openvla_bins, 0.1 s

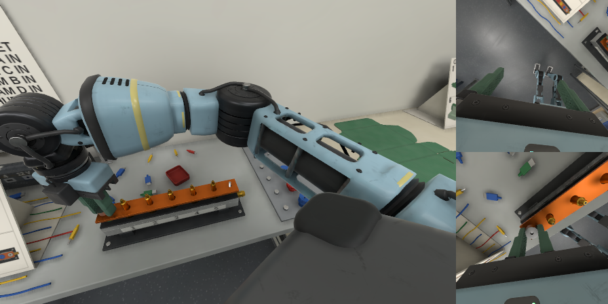R -270 121 380, 1 77 64, 99 10 -13, 23. L -399 153 51, 0 77 64, 77 -41 49, 110. Base. Head -40 40. Camera 441, 0 -77 -64

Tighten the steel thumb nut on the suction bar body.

129 128 128 129 159 157 31 128 128 128 128 128 128 255 128 128 128 128 128
